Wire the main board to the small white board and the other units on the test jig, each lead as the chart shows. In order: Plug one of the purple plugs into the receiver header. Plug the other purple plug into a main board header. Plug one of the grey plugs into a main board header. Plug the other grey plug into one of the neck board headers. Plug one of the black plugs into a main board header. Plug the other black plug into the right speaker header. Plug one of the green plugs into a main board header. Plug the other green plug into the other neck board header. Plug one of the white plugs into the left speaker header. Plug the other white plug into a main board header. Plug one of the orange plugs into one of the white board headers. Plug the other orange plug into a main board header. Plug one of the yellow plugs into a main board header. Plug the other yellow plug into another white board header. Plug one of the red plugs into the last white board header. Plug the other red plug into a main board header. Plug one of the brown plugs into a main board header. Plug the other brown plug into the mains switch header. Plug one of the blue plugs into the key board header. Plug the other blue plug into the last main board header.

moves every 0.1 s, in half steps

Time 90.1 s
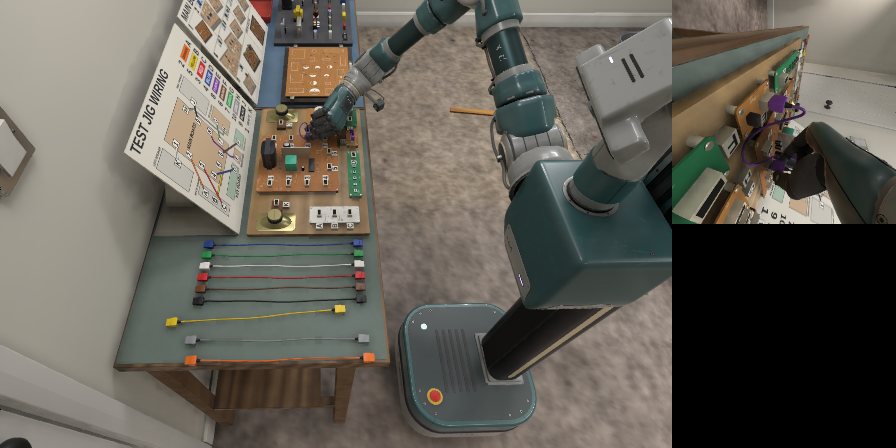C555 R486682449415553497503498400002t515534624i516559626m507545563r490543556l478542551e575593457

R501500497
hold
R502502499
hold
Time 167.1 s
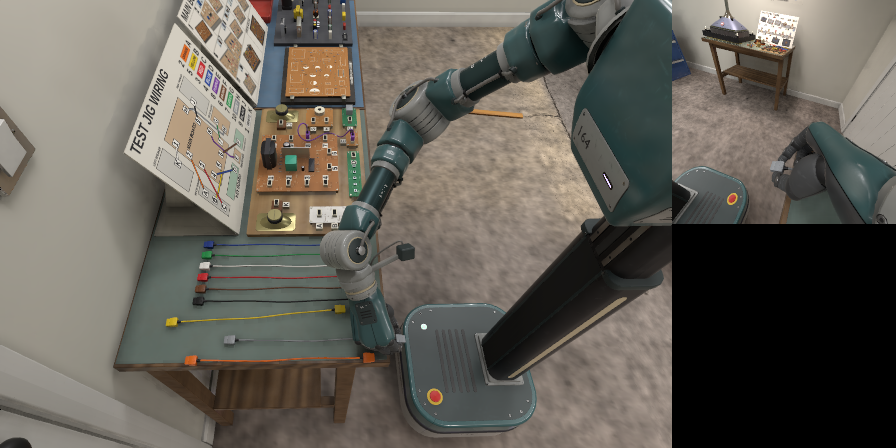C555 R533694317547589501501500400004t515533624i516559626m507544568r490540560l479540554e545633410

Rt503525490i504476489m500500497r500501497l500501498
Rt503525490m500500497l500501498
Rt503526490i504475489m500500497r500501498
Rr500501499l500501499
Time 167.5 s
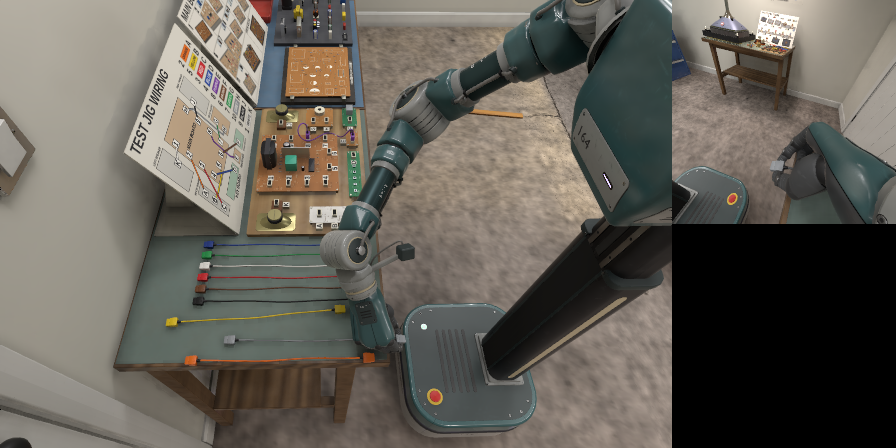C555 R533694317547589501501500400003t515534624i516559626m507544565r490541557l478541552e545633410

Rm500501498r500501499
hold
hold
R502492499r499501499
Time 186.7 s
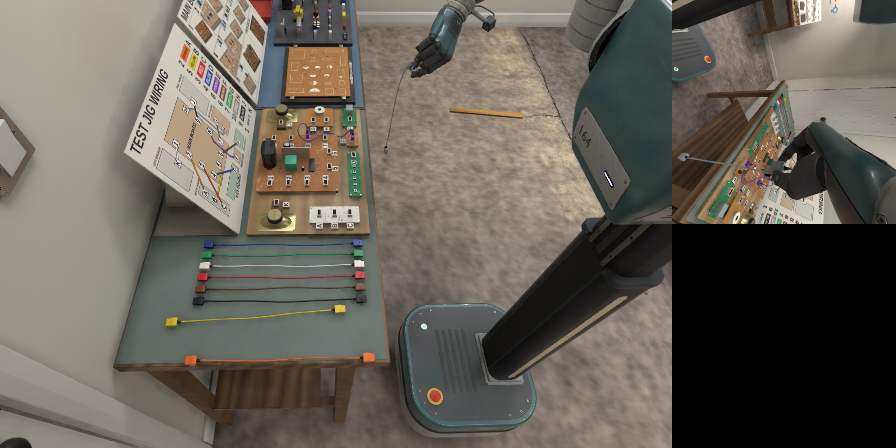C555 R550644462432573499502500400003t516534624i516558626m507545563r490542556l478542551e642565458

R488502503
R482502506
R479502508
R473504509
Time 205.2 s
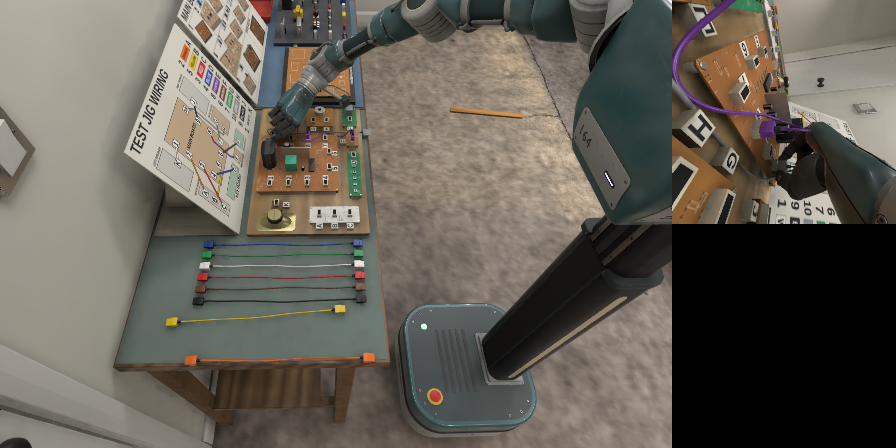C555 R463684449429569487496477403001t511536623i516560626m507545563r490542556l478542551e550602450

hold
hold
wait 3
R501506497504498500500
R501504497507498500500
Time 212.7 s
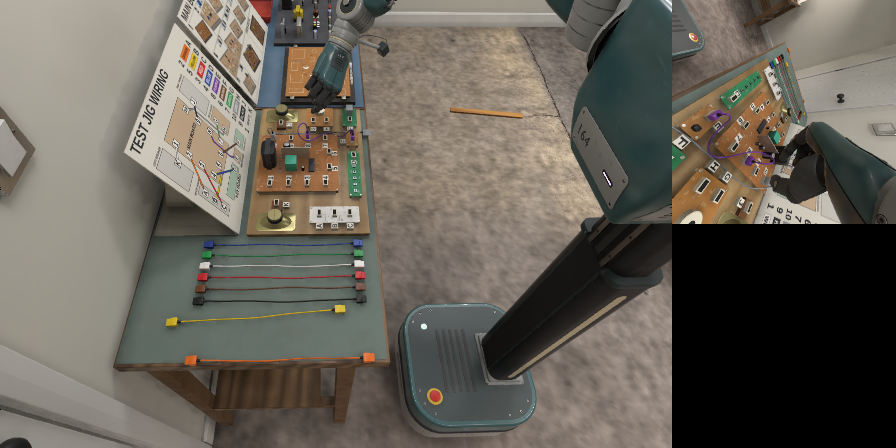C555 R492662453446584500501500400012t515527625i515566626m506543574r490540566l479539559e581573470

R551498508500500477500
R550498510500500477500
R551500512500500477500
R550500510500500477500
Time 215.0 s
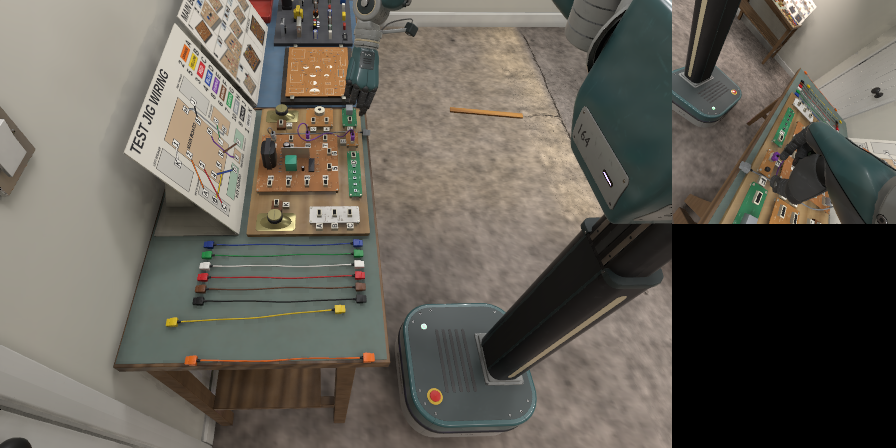C555 R520669459485599503501504400014t515526625i515567626m506543574r490540566l479539559e588572471

R516536500509498495500
R512534497507500496500
R511536498505500497500
R509536499505500497500t500499500
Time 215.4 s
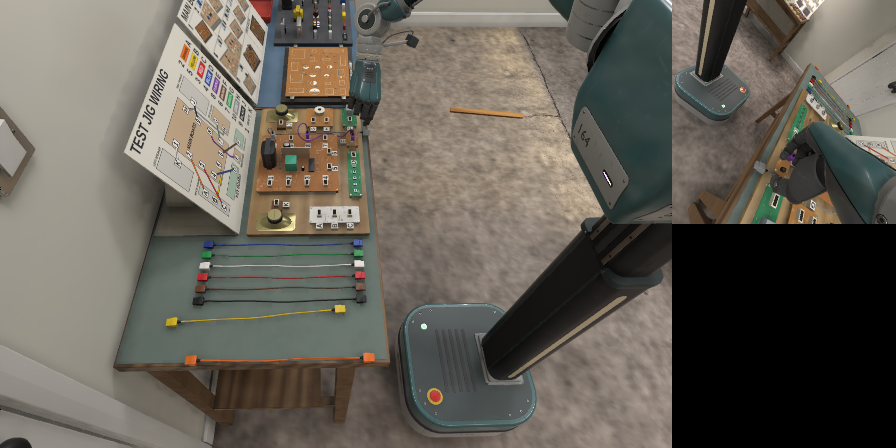C555 R523677459488599508502509400014t515526625i515568626m506543574r490540566l479539559e584573471

R508532498
R506524499
R505518497502500499500
R504512495
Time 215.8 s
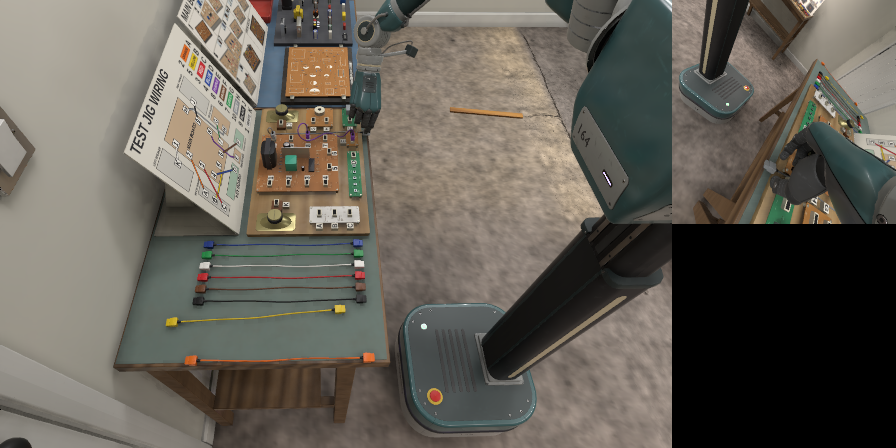C555 R524683459490599510502510401015t515526625i515568626m506543574r490540566l479539559e581575470

R503506498
hold
hold
hold
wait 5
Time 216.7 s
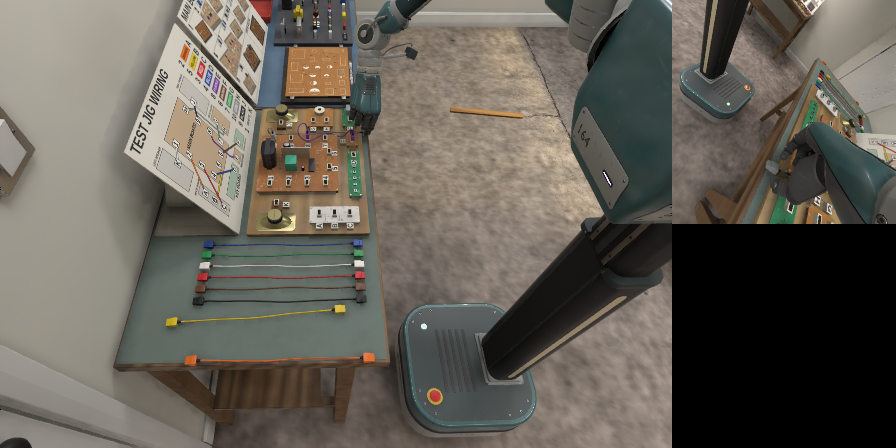C555 R524684459490599510502510401015t515526625i515568626m506543574r490540566l479539559e580575470

R502502496499500503500
R503508498499500510500
R503510498498498513500
R506510499498498513500
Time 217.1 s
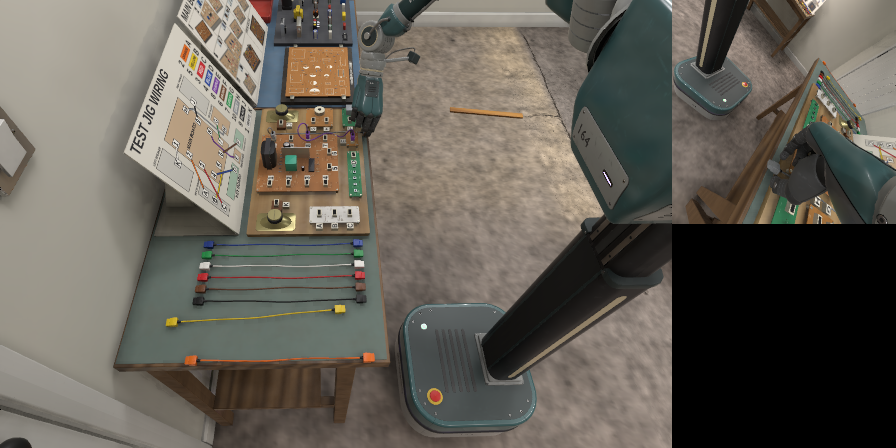C555 R524686459483598509502509400015t515526625i515568626m506543574r490540566l479539559e581576470

R504510500498500513500
R504510500499500510500
R502508499
R502510496501500502500
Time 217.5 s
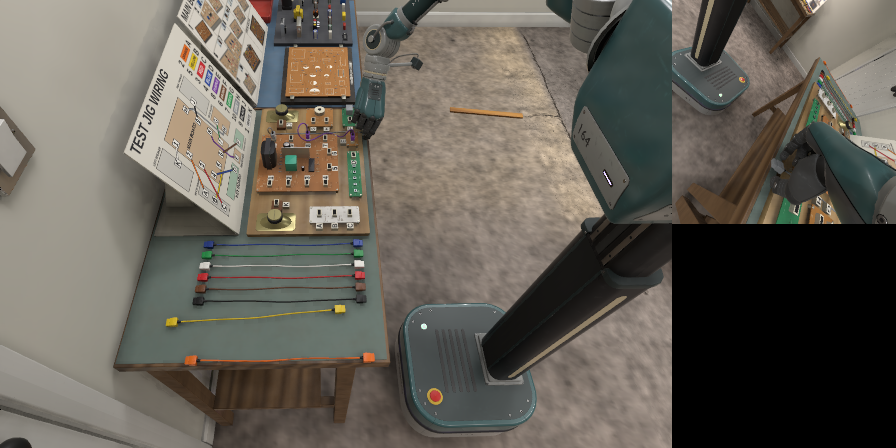C555 R524689459478597508502509400015t515526625i515568626m506543574r490540566l479539559e582576470

R502508496
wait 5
Ri500500499
hold
Rt500502500i500498500
R501496497t500506500i500497501
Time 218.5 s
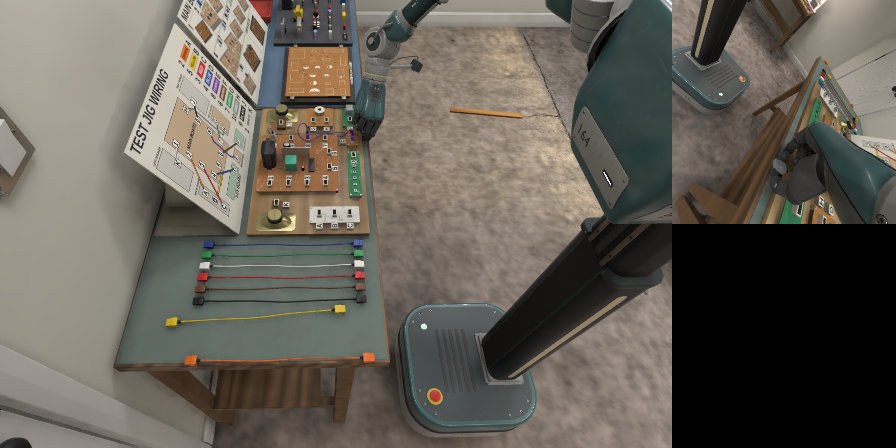C555 R524690459477597508502509400014t515526625i515567625m506543574r490540566l479539559e581577470

hold
Rt500505500i500494500
Rt500505500i500493500
Rt500505500i501493500
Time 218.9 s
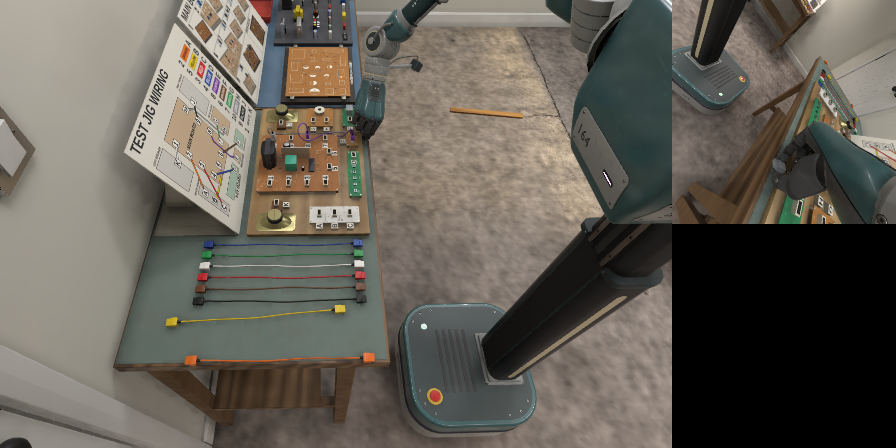C555 R524690459477597508502509400006t515532625i515563626m506543574r490540566l479539559e581577470

Rt500504499i501496499
Rt500508497i501492497m500500497r500500497l500500498
Rt501508497
Rt501511497i501490497m500500497r500500497l501500497
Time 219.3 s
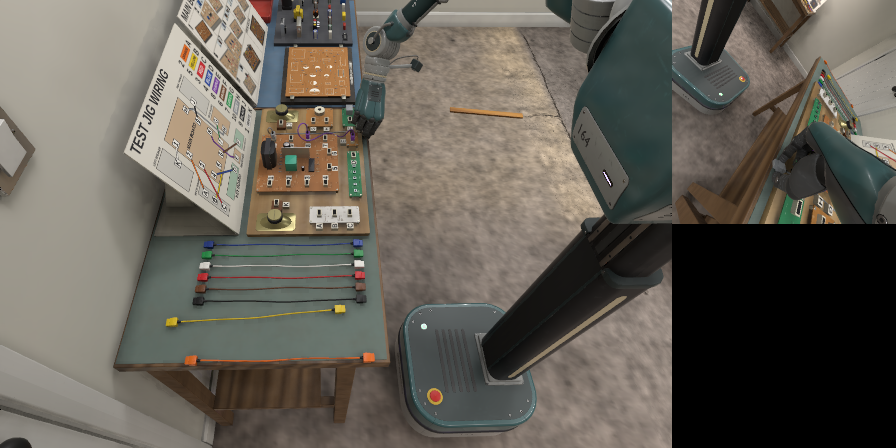C555 R524689459477597508502509400005t515532624i515561626m506544572r490540564l479539558e581577470

Rt501510498m500500497r500500497
Rm500500497l501501498
Rm500500497r500500497l500500498
hold
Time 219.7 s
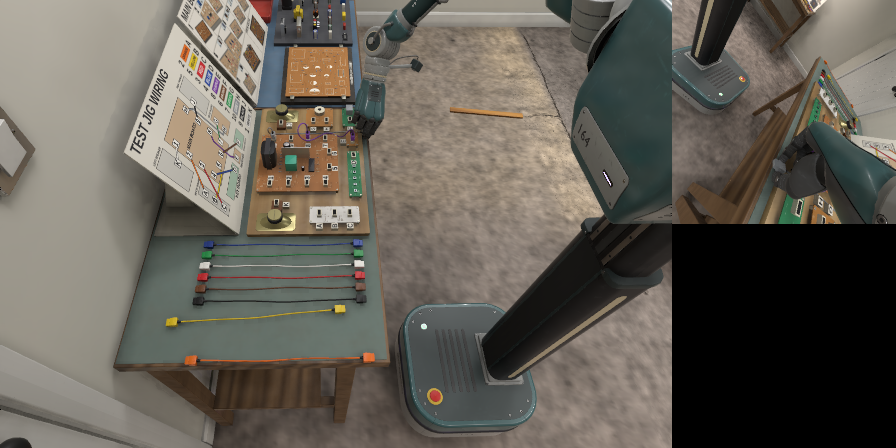C555 R524690459477597508502509400005t515532625i515561626m506544569r490540561l479540555e581577470

Rm500500497r500501497l500500498
hold
hold
Rm500501498r500501499l500501499
hold
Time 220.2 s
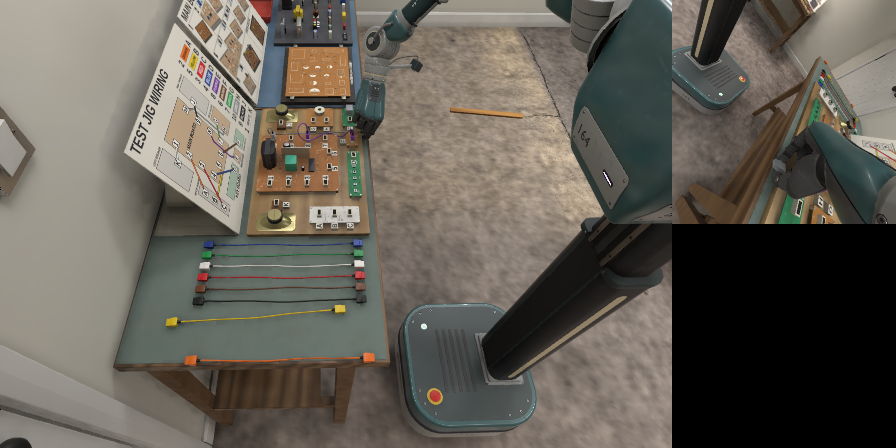C555 R524690459477597508502509400005t515532625i515561626m506545565r490541558l479540553e581577470

R506498499
R511496498
R512496497
R512496497
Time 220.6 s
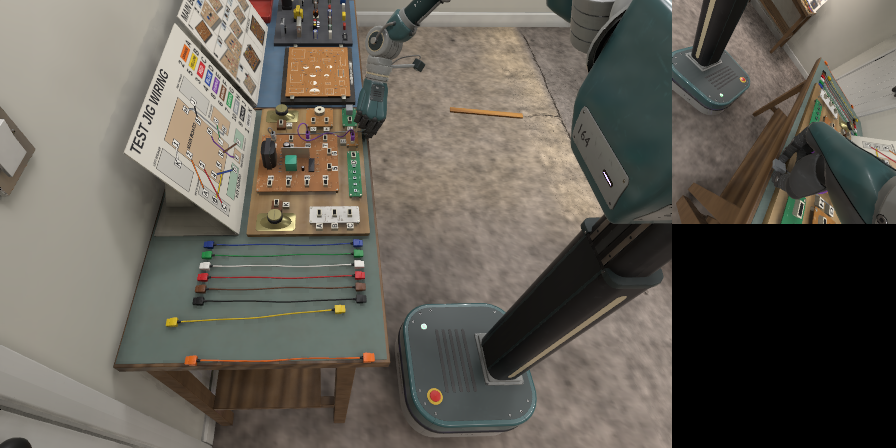C555 R525689459477597508502509400006t515532625i515561626m506545565r490542558l478541552e583576470

R515496498
R515496498
R514498496
R512500497
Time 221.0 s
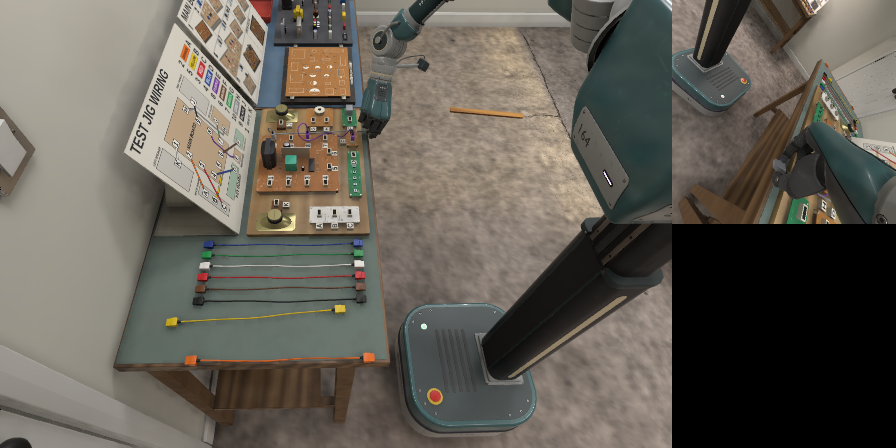C555 R528689459477597508502509400006t515532625i515561626m506545565r490542558l478541552e585575471

R512502497
R512502497
R512502497
R511504498
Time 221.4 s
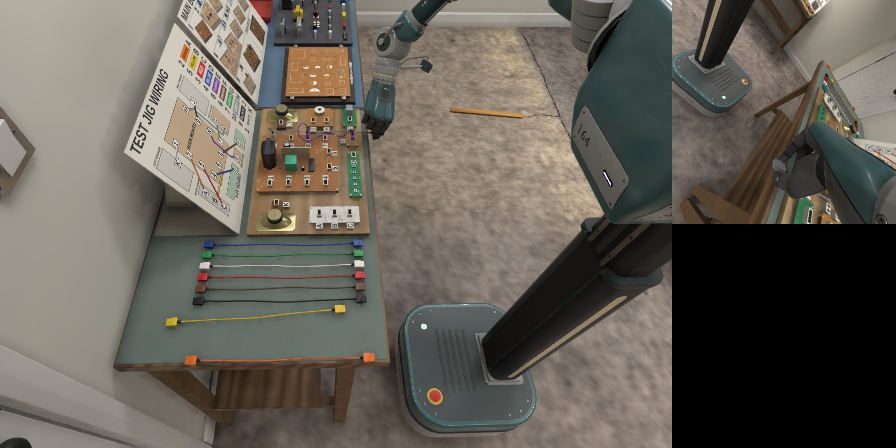C555 R530690459477597508502509400006t515532625i515561626m506545565r490542558l478541552e586575471

R509506499
R506508499
R506508499
hold
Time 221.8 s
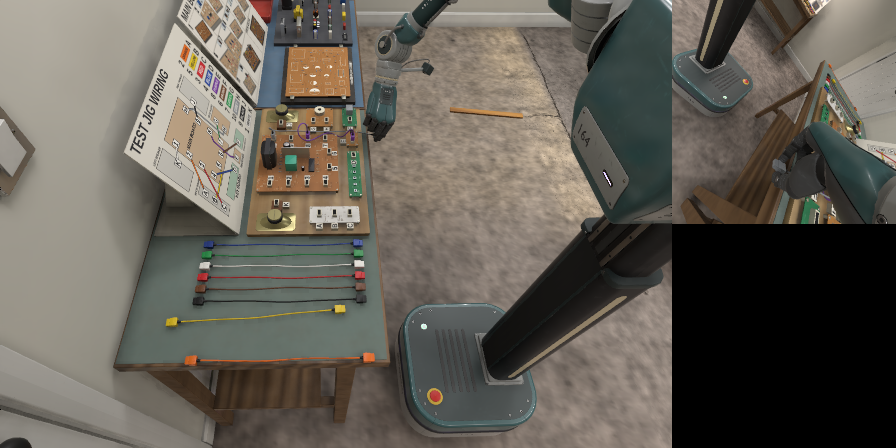C555 R531692459477597508502509400006t515532625i515561626m506545565r490542558l478541552e585576471

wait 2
Rt501506499i501495499
Rt500501500i500499500
Rt500499500i500501500
Rt500499500i500501500
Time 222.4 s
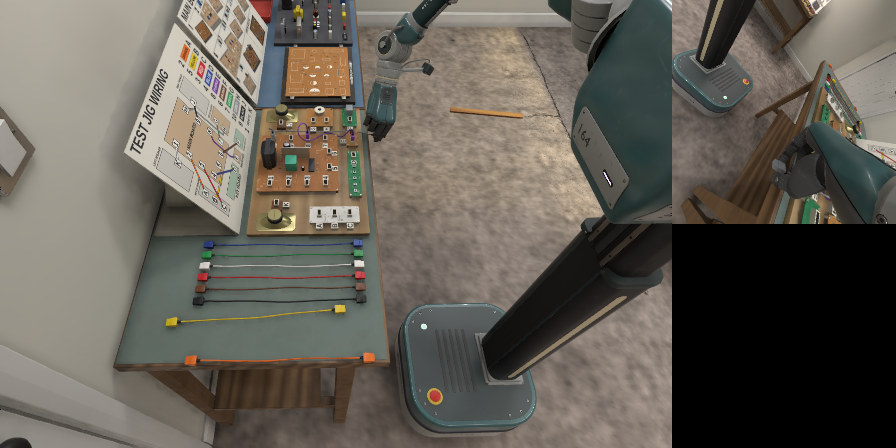C555 R531692459477597508502509400008t515531625i515562626m506545565r490542558l478541552e585576471

Rt500498500i500502500
Rt500498500i499502500
Rt500494499i499506499m500500502r500500502l500500502
Ri500505499m500501504l500500503
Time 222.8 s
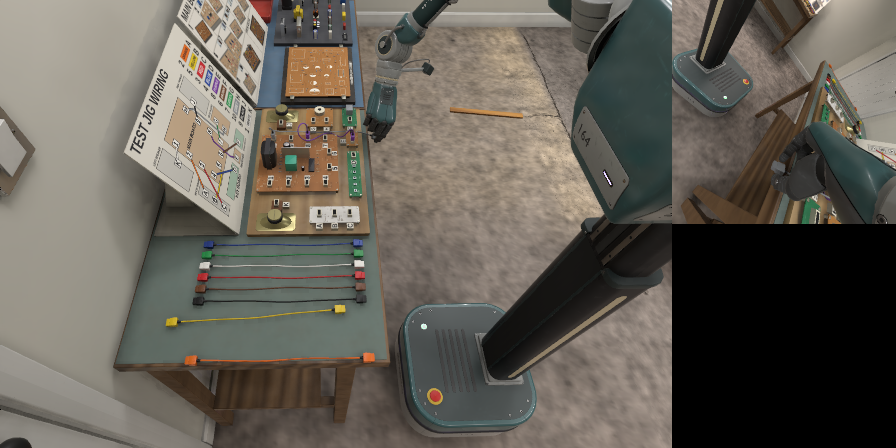C555 R532692459477597508502509400012t515528625i515565626m506545565r490542558l478541553e585576471

Rm500499506r500499506l500499503
Rt500499500m500500504l500500502
Rr500499505l500500502
Rm500500502r500500502
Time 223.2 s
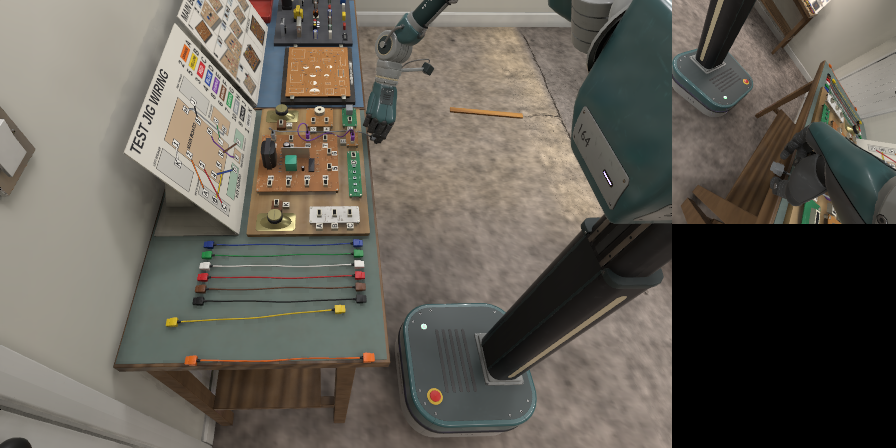C555 R532692459477597508502509400017t515525624i515569625m507545570r490540564l478540556e585576471

Rr500500502l500500502
hold
Rm500500502
Rl501499502
hold
Rm500499501l501499501
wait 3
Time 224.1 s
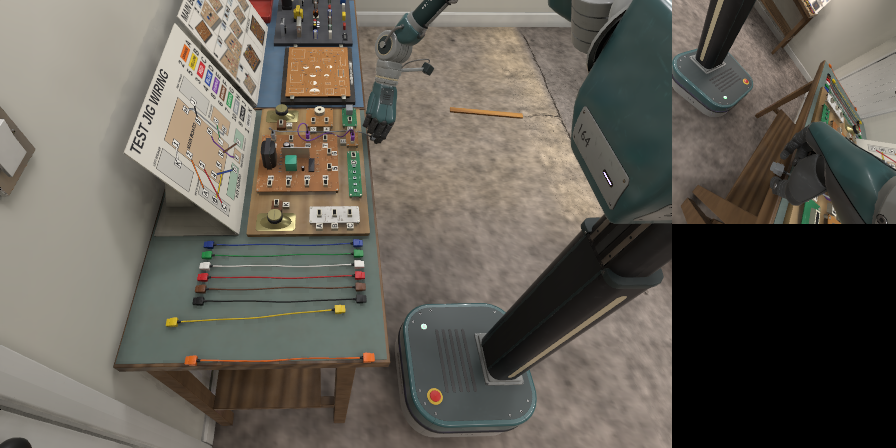C555 R531692459477597508502509400016t515525625i515569625m507543574r490540566l479539560e585576471

R501498497501500497500i500499500
R501500497499504491500
R498502497501506486500t501502500
R495502496502506483500t501507499i500496499m500500499r500500498l500500499
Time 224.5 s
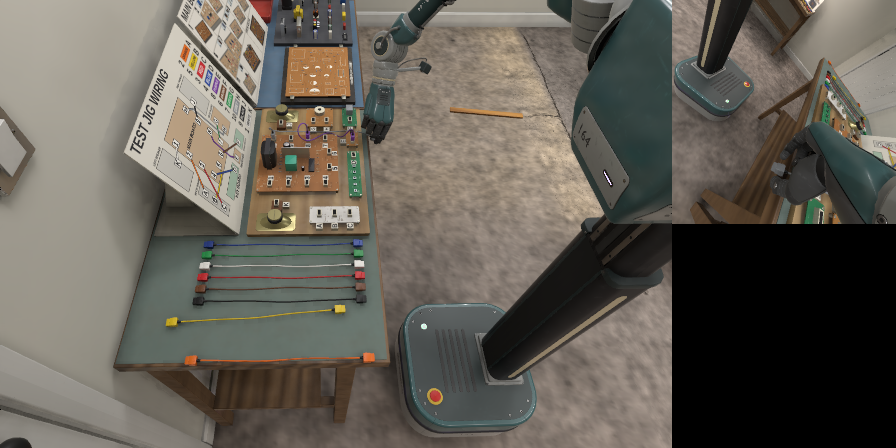C555 R531692459485598509499509400015t515526624i515568625m507543574r490540566l479539560e583577470

R495502496502504483500t501502500i500499500m499500500r499500500l499500500
R496502498502506483500t500499500l500500501
R496502498502506483500m500500501r500500501l500500501
R497502499500506484500
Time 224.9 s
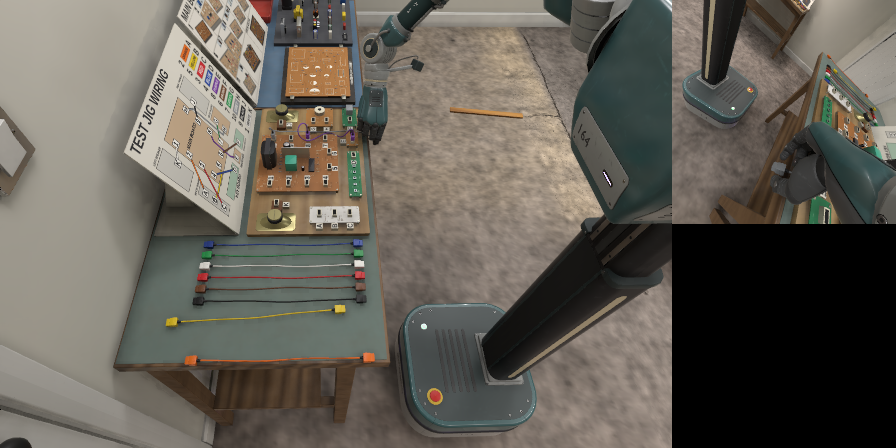C555 R530693459499599510497510401013t515527624i516567625m506543574r490540566l478539560e578578469

R496502498501504486500
hold
hold
hold
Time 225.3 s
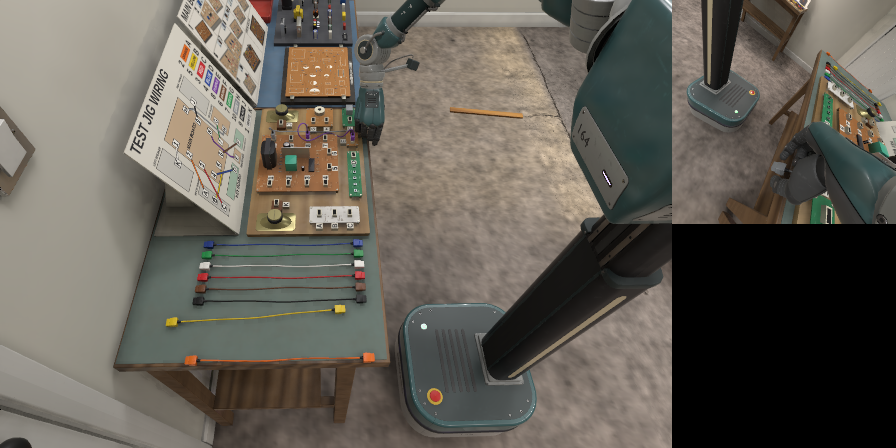C555 R530694459504599510496511401014t515526624i515567625m507543574r490540566l478539560e575579468

hold
hold
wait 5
R499500498
hold
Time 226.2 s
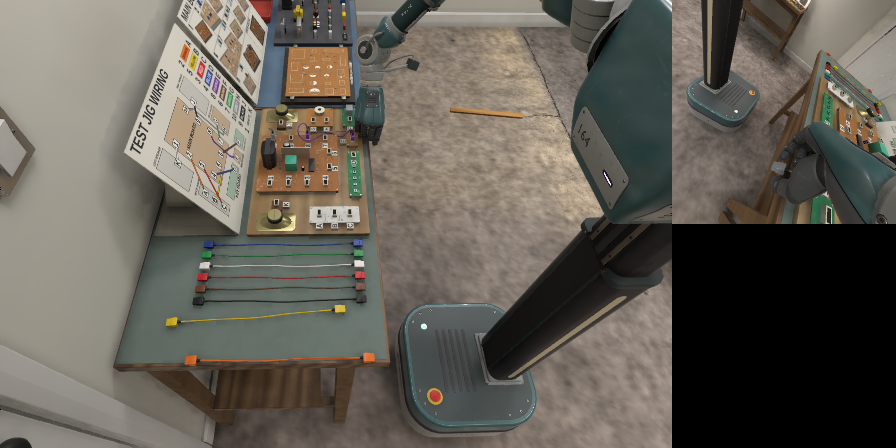C555 R530694459503599510496511401014t515526624i515567625m507543574r490540566l478539560e575580468

R499500498
R499500498
hold
hold
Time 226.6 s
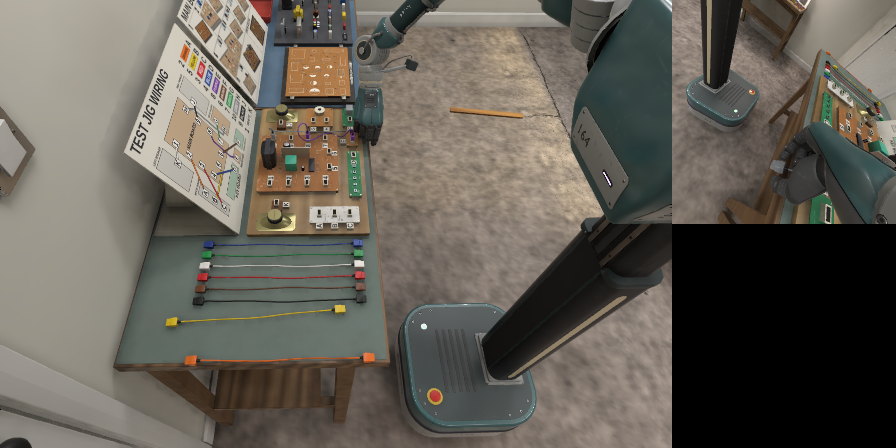C555 R529694459503599510496511401014t515526624i515567625m507543574r490540566l478539560e574580468

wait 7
Rt500505500i500497500
Ri500496500
Rt500505500i500496500
Rt500504500i500496500
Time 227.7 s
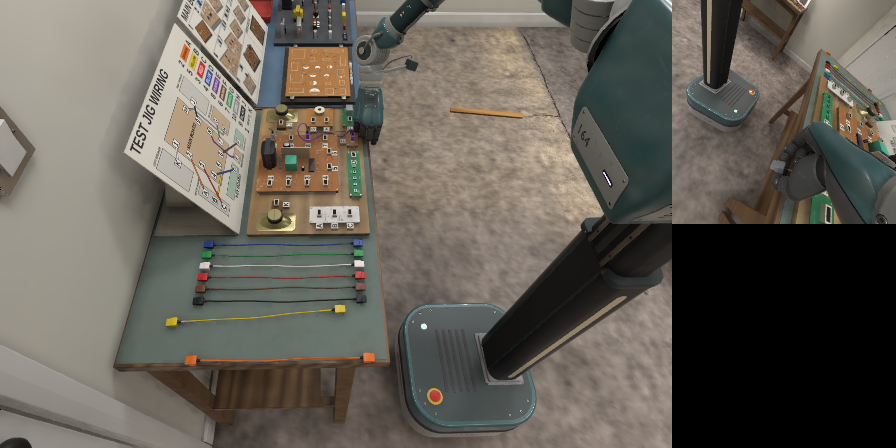C555 R529694459503599510496511401008t515530624i516564625m507543574r490540566l478539560e574580468

Rt500504500i500496500
Rt500501500i500499500
Rt500504498i500495498m500500499r500500499l501500499
Rt501509497i501491497m500500497r500500497l501500497
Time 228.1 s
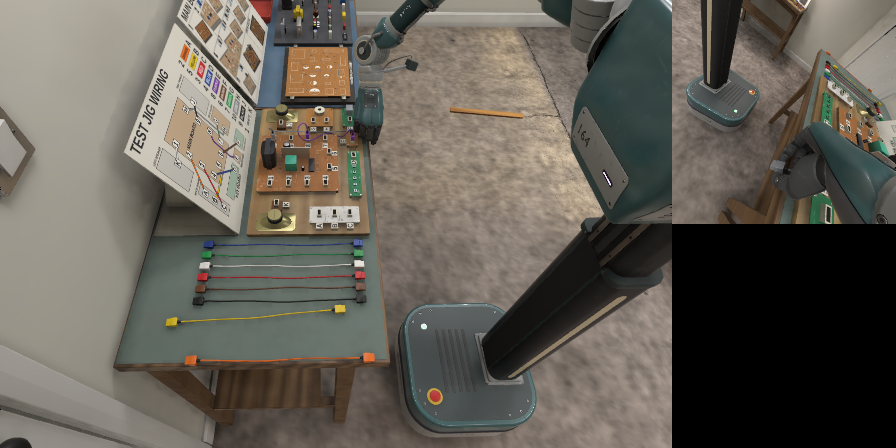C555 R529694459503599510496511401006t515532625i515562625m507543574r490540566l479539560e574580468

Rt501510497
Rm500500497r500500497l501500497
Rm500500497r500500497l501500497
Rt501510497m500500497r500500497
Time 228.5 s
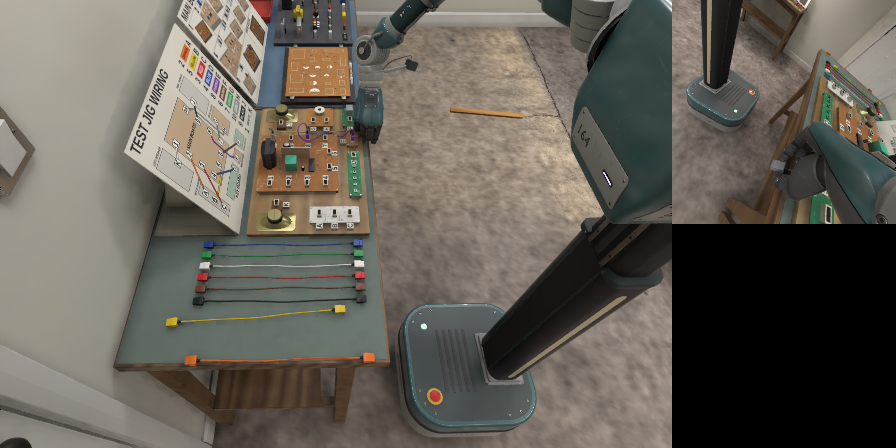C555 R529694459503599510496511401004t515533624i516561625m507543570r490540562l479539556e574580468

Ri501492498m500500497r500500497l500500498
Rt502514496i502488496m500500497r500500497l500500498
Rt503522492i504479492m500500497l500501498
Rt503524491i504478491m500500497r500501498
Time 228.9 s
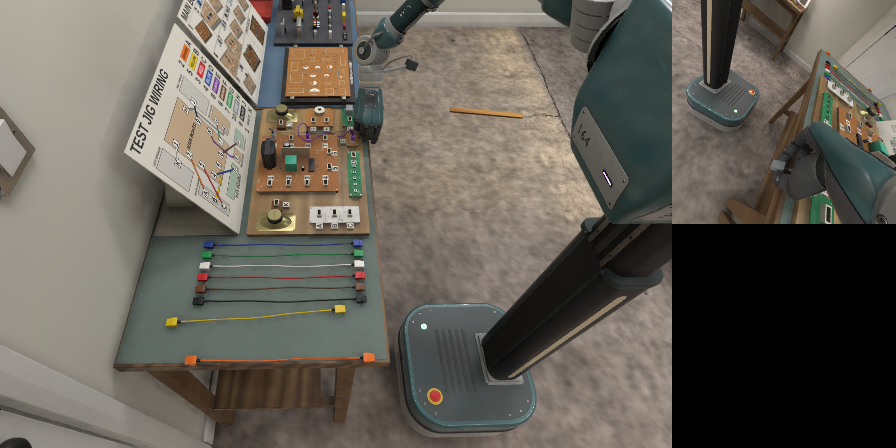C555 R529694459503599510496511401003t515534624i516560625m507544567r490540559l479539553e574580468

Rt503524490i504477490m500500497l500501499
Rt504525490m500501498r499501499l500501499
Ri504478491m500501498r499501499
R502498499l500501499
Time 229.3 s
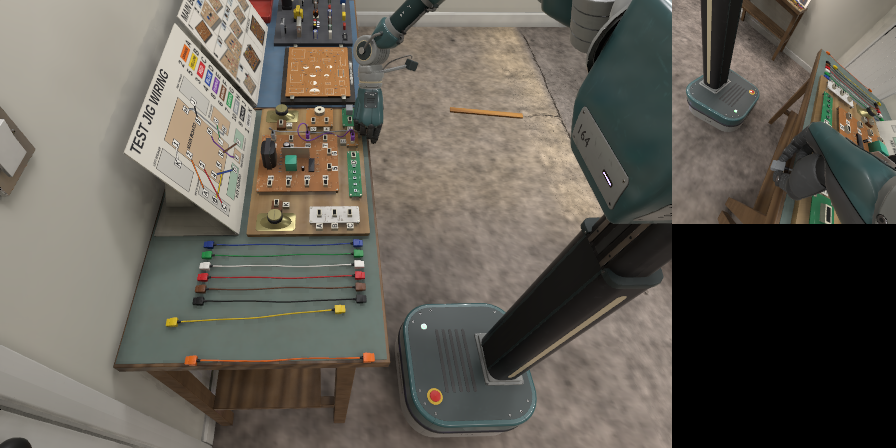C555 R529694459504599510496511401003t514534624i516559625m507544563r490541557l479541552e574580468

hold
Rr500501499
hold
hold
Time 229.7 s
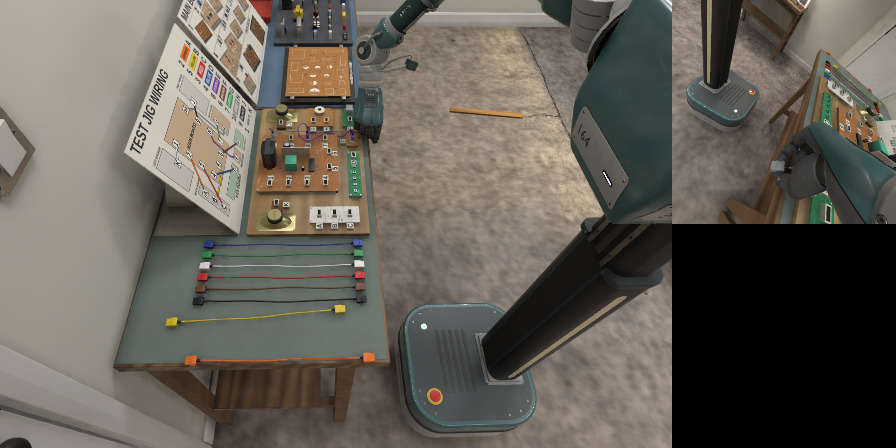C555 R529694459503599510496511401002t513534624i519559625m507545563r490542557l478542551e574580468

R502492496t507525490r500501499
R502486496
R502482499499500503500t508525490
R500478500498500508500
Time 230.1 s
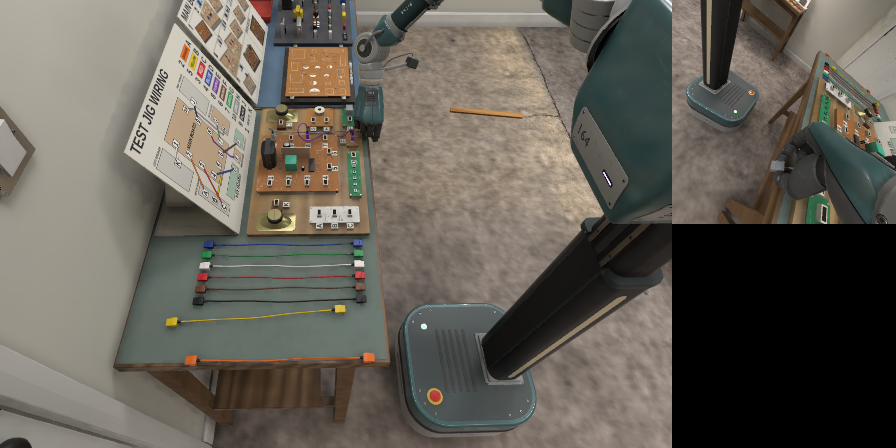C555 R529692459503599510496510401003t514534624i519559625m507545563r490543556l478542551e576579469

R500474500497500511500
R498474501496498514500
R497476502495498519500
R498478504492498523500t508525490
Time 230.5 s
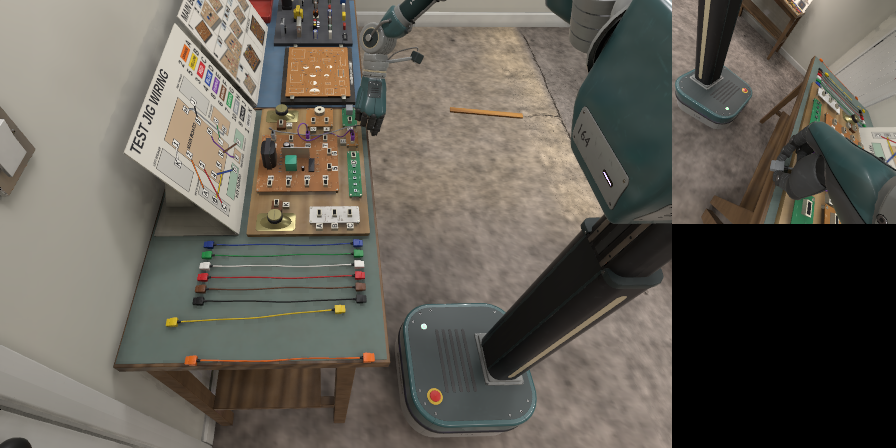C555 R528687460492599507496507400003t515534624i519559625m507545563r490543556l478542551e582576470

R498480504493496525500
R497480502493496525500
R497480502492498526500
R495480503492498526500
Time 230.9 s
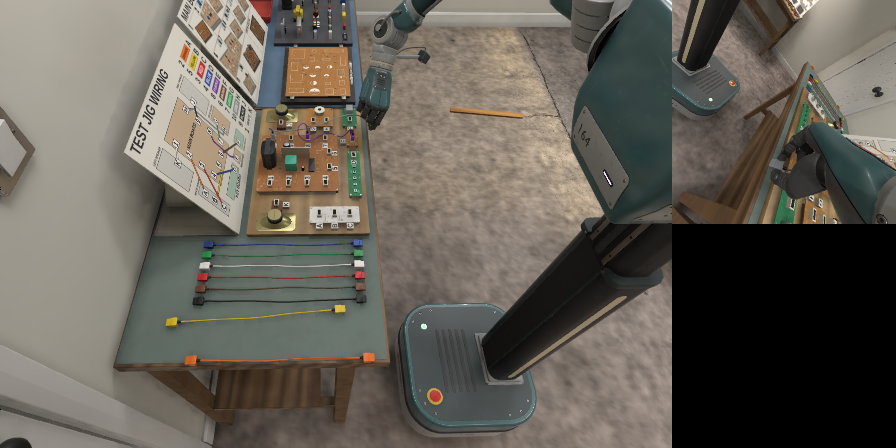C555 R526683460473596501497500400003t518534624i519559625m507545563r490543556l478542551e588574471

R490482503493498525500
R486482504493496525500
R481482507493496525500
R476484507493498525500
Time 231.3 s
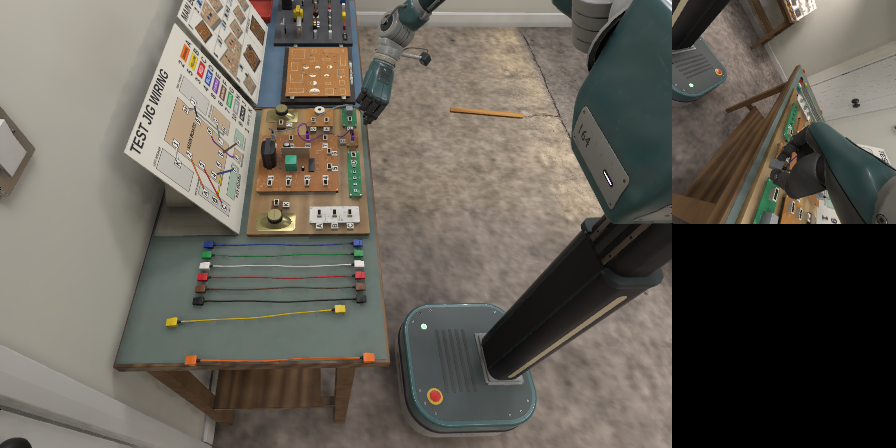C555 R522679462456590496500495400003t519534624i518559625m507545563r490543556l478542551e590573471

R472486507492498523500
R468486509492496523500
R467488507493496525500
R467488507493498525500
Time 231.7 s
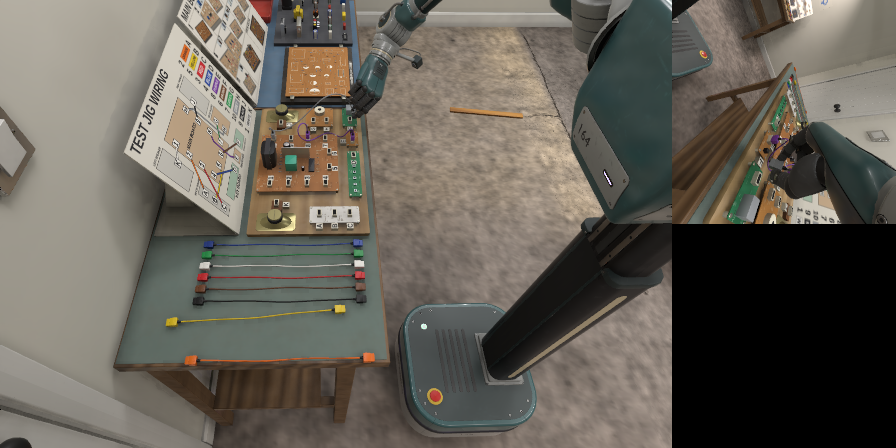C555 R515676464441580490504490401003t519534624i518559625m507545563r490543556l478542551e586575471

R467492507493498525500
R466496508493498525500
R465500507494498522500
R464504505495498519500e453534486
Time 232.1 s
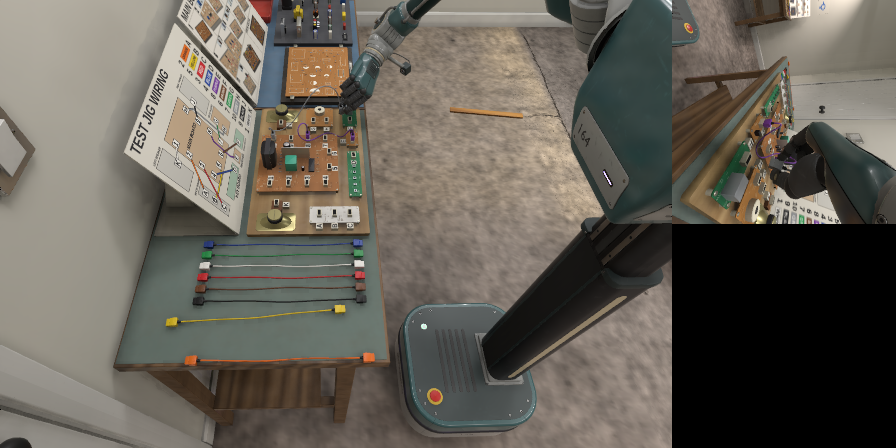C555 R506675466428568485507486401003t519534624i518559625m507545563r490543556l478542551e580581469

R467512503496498516500t502525489
R469516502497498515500
R479520500497498511500
R487516501498500508500
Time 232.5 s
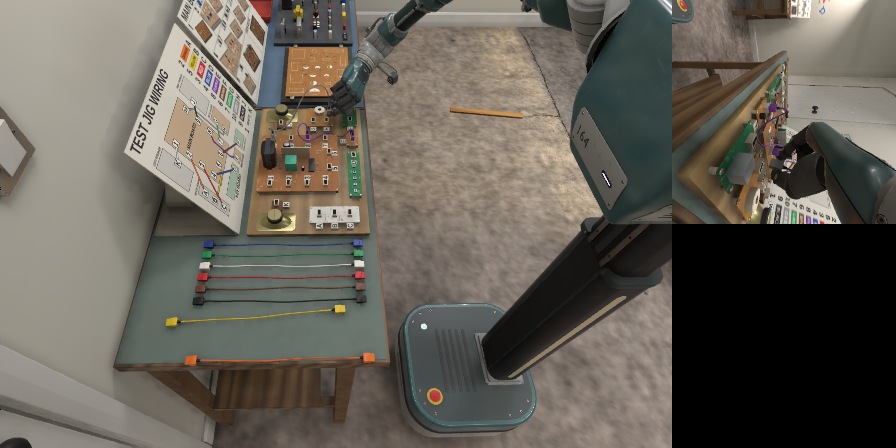C555 R499678467421559481511483402003t518535624i518560625m507545563r490543556l478542551e571589466

R493514500
R498510497
R500504496501500502500
R502500499
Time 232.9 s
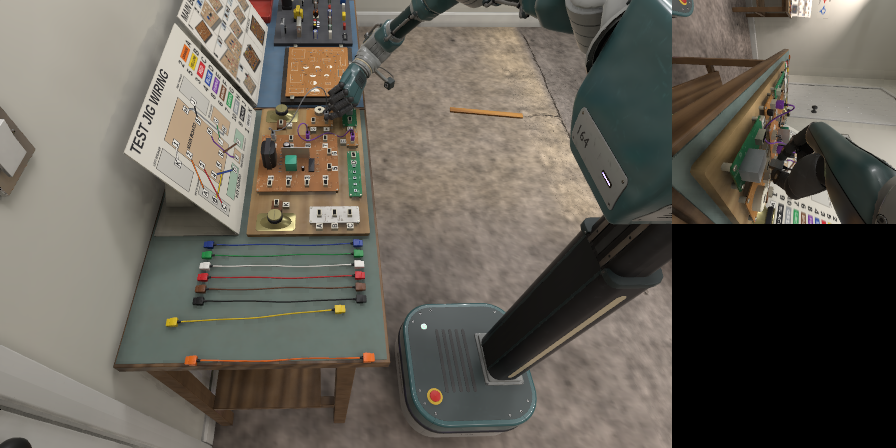C555 R497681467420557481511483402002t518535624i518560625m507545563r490543556l478542551e569593464

hold
hold
hold
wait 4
R502496496504498502500
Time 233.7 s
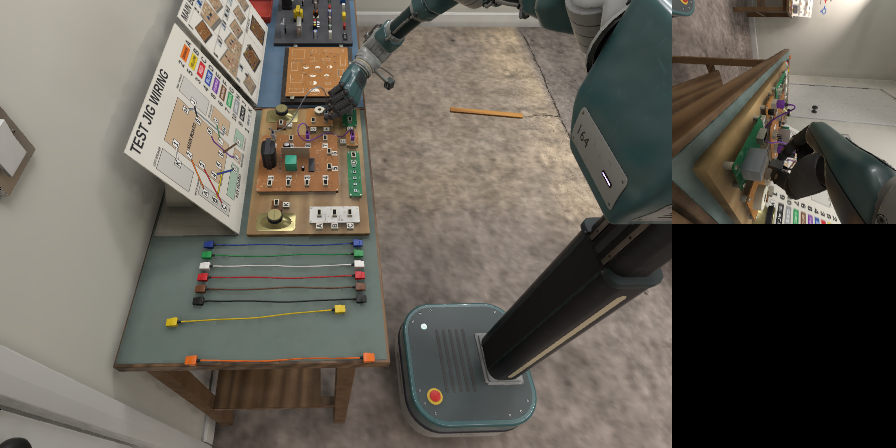C555 R497681467420557481511484402002t518535624i518560625m507545563r490543556l478542551e569593464

R502496496506496503500
R503496498508496502500
R503498498509494504500
R502498496507494505500
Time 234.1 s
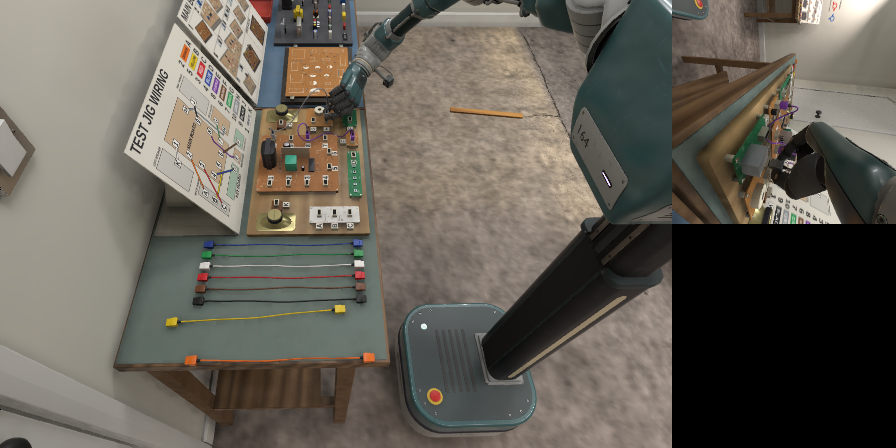C555 R498681467419556482516490402002t518535624i518560625m507545563r490543556l478542551e569591464

R500498496507496505500
R501496497509496504500
R502496496509494504500
R504498495509494504500
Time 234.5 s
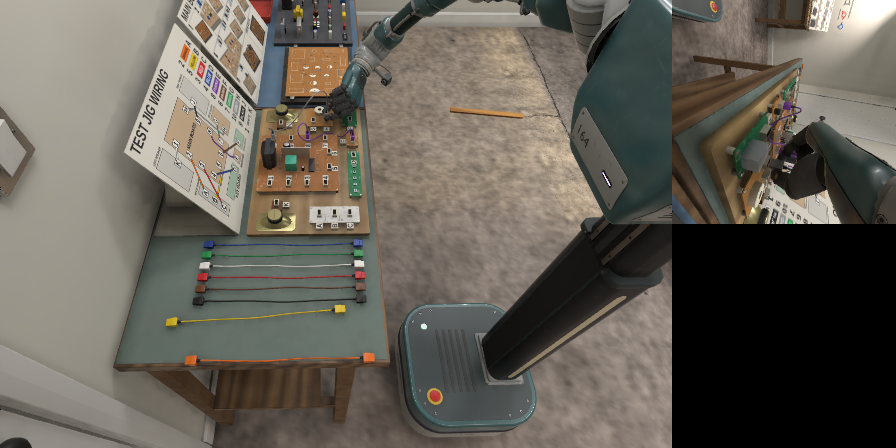C555 R497680467418554482520497402002t518535624i518560625m507545563r490543556l478542551e570590465

R502498496506496503500
R503498498504498502500t503524491
hold
hold
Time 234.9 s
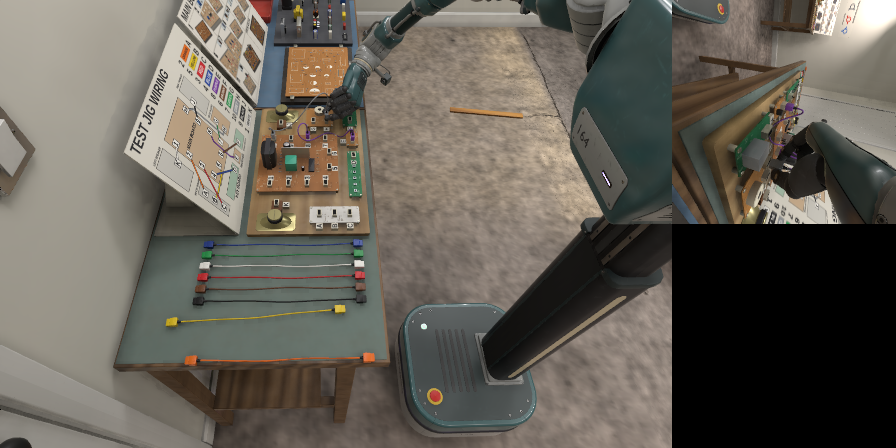C555 R498681467418554482521500402003t518534624i518560625m507545563r490543556l478542551e570590465

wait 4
R501496497
hold
hold
hold
R503498498
R503500498
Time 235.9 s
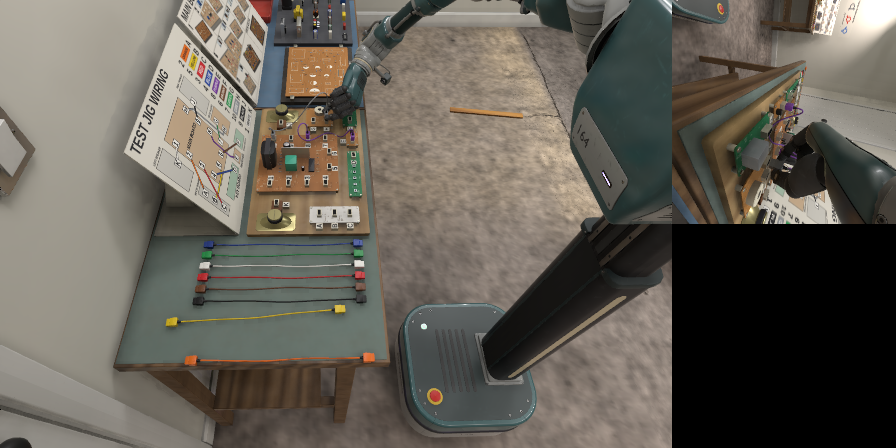C555 R498680467418554482521500402003t518534624i518560625m507545563r490543556l478542551e570590465

hold
R502498499
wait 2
R502498496
hold
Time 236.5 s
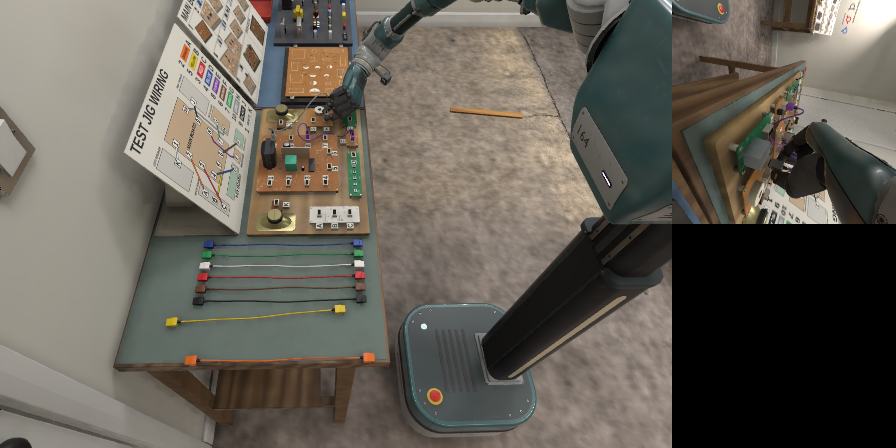C555 R498681467418554482521500402003t518534624i518560625m507545563r490543556l478542551e570590465

hold
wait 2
R501500497
hold
R502500496
